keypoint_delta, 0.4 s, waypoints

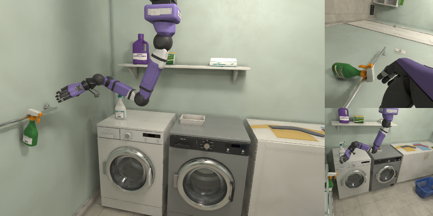R -593 252 1216, -86 48 19, -21 2 -98, 66, tips 15 7 122, 21 88 122, 4 88 123, -13 89 119, -28 89 104. Base. Camera 563, 0 24 97, 100 -2 0

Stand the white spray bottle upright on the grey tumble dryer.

R509493516508509512497500489t500491500i501508499m500509500r500509500l500508497 B499500500
